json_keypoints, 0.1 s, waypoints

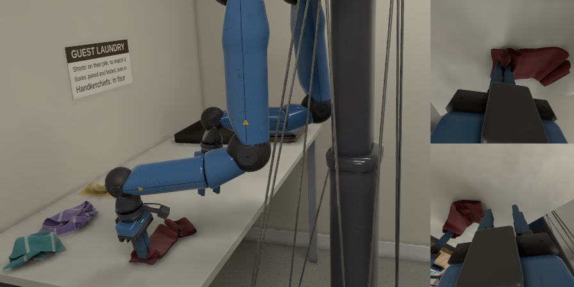R 329 -49 89, 10 10 -99, -52 -84 -14, 43. L 373 248 25, 2 -26 -96, 6 -96 26, 7. Base. Camera -318 1105 601, 45 -85 -27, -89 -45 -8
{"right": {"points": [316.4, -60.7, 207.8, 345.4, -22.6, 93.3, 312.2, -75.7, 84.7]}, "left": {"points": [370.5, 279.4, 140.8, 373.7, 234.9, 28.6, 372.0, 261.1, 21.5]}, "base": [0.0, 0.0, 0.000]}

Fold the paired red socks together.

{"right": {"points": [316.4, -38.9, 197.7, 345.5, -0.3, 83.4, 312.0, -53.2, 74.5]}, "left": {"points": [371.1, 275.7, 143.5, 373.4, 244.5, 27.0, 372.3, 269.4, 23.1]}, "base": [0.1, -0.1, 0.000]}
